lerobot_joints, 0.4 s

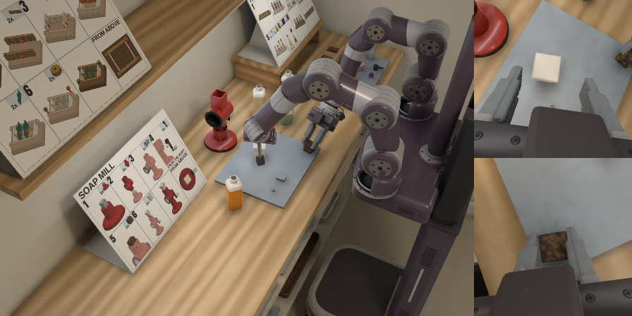R joints -5 1 74 94 97 38 -162, 349 -29 45, 17 62 -76, 96 -27 0, 32. L joints 11 13 45 89 64 45 -133, 468 120 135, 22 -61 -76, -94 -34 0, 72. Torso joints 745. Base. Camera -101 1278 1307, 36 -62 -70, -87 -49 -1
{"right_j1.pos": -4.8, "right_j2.pos": 0.6, "right_j3.pos": 74.4, "right_j4.pos": 93.8, "right_j5.pos": 96.6, "right_j6.pos": 37.6, "right_j7.pos": -162.5, "right_grip.pos": 34, "left_j1.pos": 10.5, "left_j2.pos": 13.1, "left_j3.pos": 45.3, "left_j4.pos": 89.4, "left_j5.pos": 63.8, "left_j6.pos": 45.1, "left_j7.pos": -132.7, "left_grip.pos": 77, "t1.pos": 745.5, "forward.pos": 0.0, "left.pos": 0.0, "turn_left.pos": 0.0}

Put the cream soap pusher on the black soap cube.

{"right_j1.pos": -5.0, "right_j2.pos": -5.3, "right_j3.pos": 67.8, "right_j4.pos": 101.6, "right_j5.pos": 90.9, "right_j6.pos": 37.2, "right_j7.pos": -155.0, "right_grip.pos": 23, "left_j1.pos": 8.3, "left_j2.pos": 17.6, "left_j3.pos": 47.6, "left_j4.pos": 85.3, "left_j5.pos": 68.4, "left_j6.pos": 42.6, "left_j7.pos": -135.1, "left_grip.pos": 77, "t1.pos": 745.5, "forward.pos": 0.0, "left.pos": 0.0, "turn_left.pos": 0.0}
